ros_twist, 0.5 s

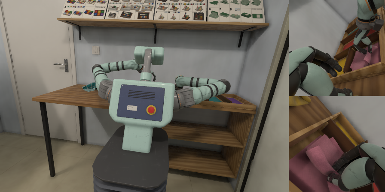R 574 -217 833, 12 -1 -99, 99 0 12, 0, tips 14 36 103, 17 48 105, 3 48 104. L 523 -4 965, 19 -28 -94, -54 77 -34, 35, tips 13 -15 104, 18 -63 105, 3 -63 106. Base. Camera -645 -107 1158, 95 13 -27, 15 -99 6

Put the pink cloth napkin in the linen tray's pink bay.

right_twist: {linear: {x: -0.010, y: 0.000, z: -0.011}, angular: {x: 0.00, y: 0.07, z: 0.00}}
right_gripper: {position: 0.000}
right_thumb: {thumb_x: 0.000, thumb_y: 0.000, thumb_z: 0.000}
right_index: {index_x: 0.000, index_y: 0.000, index_z: 0.000}
right_middle: {middle_x: 0.000, middle_y: 0.000, middle_z: 0.000}
left_twist: {linear: {x: 0.000, y: 0.000, z: 0.000}, angular: {x: 0.00, y: 0.00, z: 0.00}}
left_gripper: {position: 0.035}
left_thumb: {thumb_x: 0.000, thumb_y: 0.000, thumb_z: 0.000}
left_index: {index_x: 0.000, index_y: 0.000, index_z: 0.000}
left_middle: {middle_x: 0.000, middle_y: 0.000, middle_z: 0.000}
cmd_vel: {linear: {x: 0.000, y: 0.000}, angular: {z: 0.000}}
